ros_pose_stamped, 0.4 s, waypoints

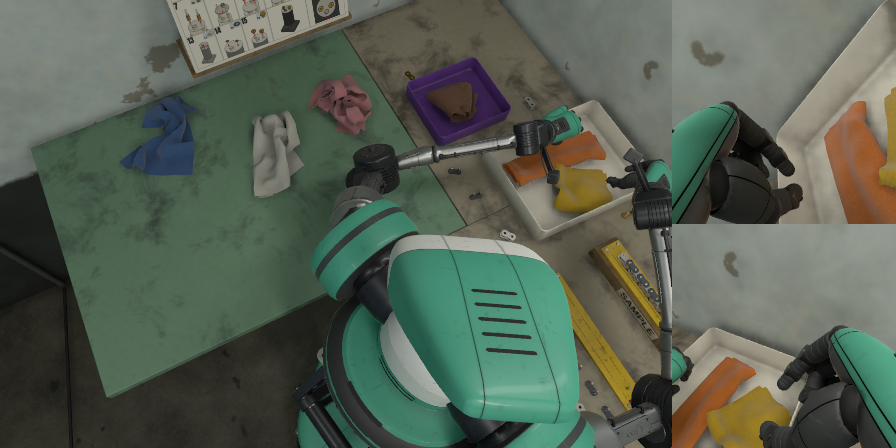R 602 38 1075, 14 50 -86, 99 -13 9, 18, tips 15 23 124, 15 70 126, 7 44 74, -10 40 66, -21 39 59. L 680 214 930, 42 18 -89, -89 28 -36, 1, tips 15 -36 124, 16 -59 126, 6 -44 74, -9 -40 66, -21 -39 59. Base. Camera -184 -25 2042, 23 31 -92, 80 -60 0
right_pose: {position: {x: 0.6018, y: 0.0381, z: 1.0750}, orientation: {x: -0.714, y: -0.646, z: -0.228, w: 0.142}}
right_gripper: {position: 0.0184}
right_thumb: {thumb_x: 0.0148, thumb_y: 0.0234, thumb_z: 0.1244}
right_index: {index_x: 0.0154, index_y: 0.0699, index_z: 0.1256}
right_middle: {middle_x: 0.0066, middle_y: 0.0436, middle_z: 0.0742}
right_ring: {ring_x: -0.0097, ring_y: 0.0402, ring_z: 0.0659}
right_little: {little_x: -0.0214, little_y: 0.0389, little_z: 0.0595}
left_pose: {position: {x: 0.6802, y: 0.2138, z: 0.9305}, orientation: {x: -0.596, y: 0.767, z: -0.058, w: 0.229}}
left_gripper: {position: 0.0005}
left_thumb: {thumb_x: 0.0147, thumb_y: -0.0356, thumb_z: 0.1241}
left_index: {index_x: 0.0157, index_y: -0.0587, index_z: 0.1255}
left_middle: {middle_x: 0.0063, middle_y: -0.0436, middle_z: 0.0743}
left_ring: {ring_x: -0.0094, ring_y: -0.0404, ring_z: 0.0659}
left_little: {little_x: -0.0212, little_y: -0.0392, little_z: 0.0594}
base: {forward: 0.0000, left: 0.0000, turn_left: 0.000}

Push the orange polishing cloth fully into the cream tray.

right_pose: {position: {x: 0.6018, y: 0.0380, z: 1.0748}, orientation: {x: -0.714, y: -0.646, z: -0.228, w: 0.142}}
right_gripper: {position: 0.0186}
right_thumb: {thumb_x: 0.0150, thumb_y: 0.0237, thumb_z: 0.1244}
right_index: {index_x: 0.0153, index_y: 0.0698, index_z: 0.1256}
right_middle: {middle_x: 0.0066, middle_y: 0.0431, middle_z: 0.0737}
right_ring: {ring_x: -0.0098, ring_y: 0.0403, ring_z: 0.0655}
right_little: {little_x: -0.0213, little_y: 0.0388, little_z: 0.0595}
left_pose: {position: {x: 0.7000, y: 0.2004, z: 0.8973}, orientation: {x: -0.616, y: 0.748, z: -0.034, w: 0.245}}
left_gripper: {position: 0.0006}
left_thumb: {thumb_x: 0.0147, thumb_y: -0.0357, thumb_z: 0.1241}
left_index: {index_x: 0.0157, index_y: -0.0589, index_z: 0.1256}
left_middle: {middle_x: 0.0063, middle_y: -0.0436, middle_z: 0.0744}
left_little: {little_x: -0.0210, little_y: -0.0392, little_z: 0.0596}
base: {forward: -0.0001, left: 0.0000, turn_left: 0.000}
